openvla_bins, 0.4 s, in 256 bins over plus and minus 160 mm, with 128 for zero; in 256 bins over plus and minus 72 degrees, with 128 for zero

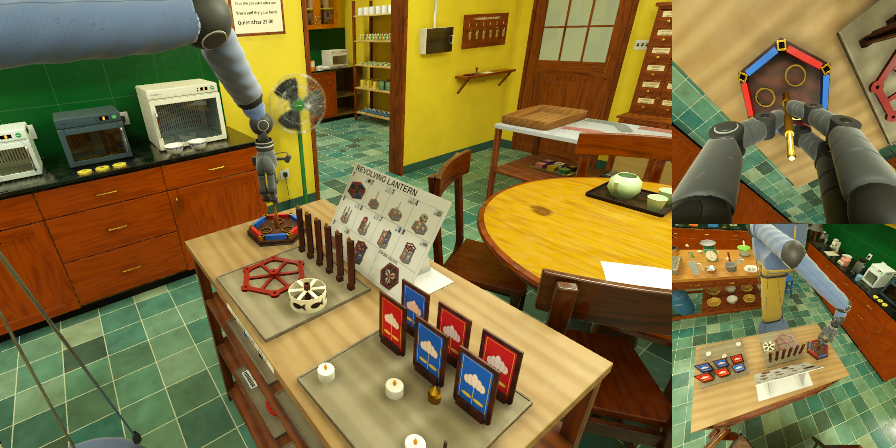R -227 -93 1401, 6 89 45, -8 45 -89, 0, tips 0 -8 175, 15 12 178, -15 2 175. Base. Camera 679, -5 -89 -45

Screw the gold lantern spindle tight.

130 127 131 133 196 162 0 128 128 128 128 128 128 128 128 128 128 128 128
